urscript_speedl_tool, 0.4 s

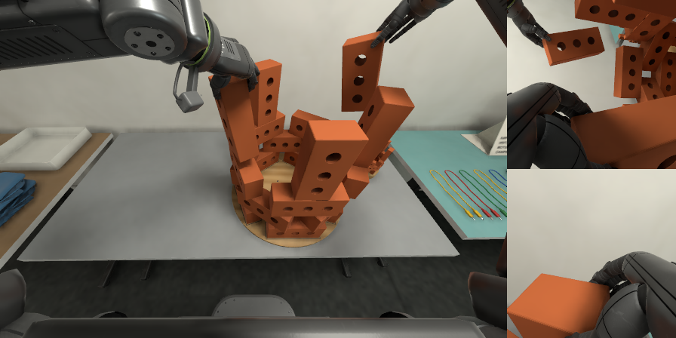R 322 110 545, -36 89 28, 48 -8 87, 53, tips 14 8 105, 18 74 105, 3 74 105, -10 74 102, -23 69 92. L -43 156 349, -19 79 59, -91 8 -41, 53, tips 14 -8 105, 17 -74 105, 4 -74 105, -11 -74 102, -23 -69 92. Base. Head 0 49. Camera 659, 0 75 66, 100 0 0

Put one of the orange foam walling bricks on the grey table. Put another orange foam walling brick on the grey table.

speedl(in_tool([-0.097, -0.025, -0.147, 0.00, -0.61, -0.28]), a=5) # right
rq_move(132) # right
set_thumb([-0.003, 0.000, 0.000]) # right
set_index([0.000, 0.000, 0.000]) # right
set_middle([0.000, 0.000, 0.000]) # right
set_ring([0.000, 0.000, 0.000]) # right
set_little([0.000, 0.000, 0.000]) # right
speedl(in_tool([-0.053, 0.101, 0.017, -0.01, 0.32, -0.32]), a=5) # left
rq_move(132) # left
set_thumb([0.000, 0.000, 0.000]) # left
set_index([0.000, 0.000, 0.000]) # left
set_middle([0.000, 0.000, 0.000]) # left
set_ring([0.000, 0.000, 0.000]) # left
set_little([0.000, 0.000, 0.000]) # left
set_base([0.000, 0.000, 0.000])
set_head([0.00, 0.00])
